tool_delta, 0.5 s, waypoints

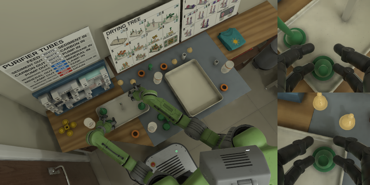R -39 1325 462, -39 82 42, 73 0 69, 29, tips 18 -23 147, 18 22 146, -18 23 147, -18 -23 147. L -201 1320 264, 17 82 55, 96 0 -29, 29, tips 18 23 147, 18 -23 147, -18 -23 147, -18 23 147. Base. Camera 1397, 0 95 33, 100 1 0

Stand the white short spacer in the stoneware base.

R546501430500500500500t500501500i500500500m500501500r500500500 L571505414499503500501t500500500i500500500m500499500r500501500 B500500500
